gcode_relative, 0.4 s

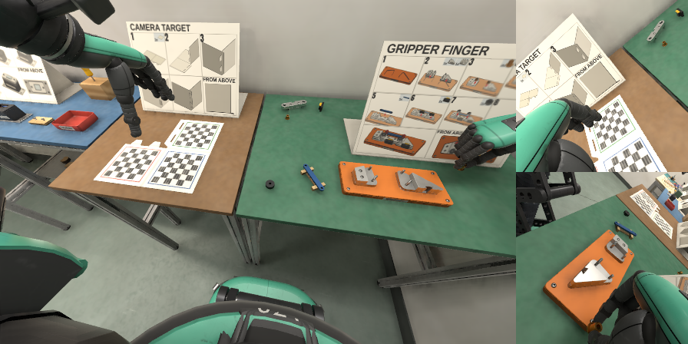R 502 -445 73, 1 0 -100, -18 98 0, 1, tips 15 35 124, 16 58 125, 6 44 67, -10 42 59, -22 41 53. L 396 270 232, 0 0 -100, -100 0 0, 96, tips 15 12 123, 21 -106 124, 4 -106 125, -13 -107 122, -28 -104 102. Base. Camera 140 14 422, 59 12 -80, 17 -99 -2

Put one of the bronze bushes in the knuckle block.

T1 G91 G1 X-10.8 Y45.7 Z2.6 A0.2 B0.3 C10.6 S0.0
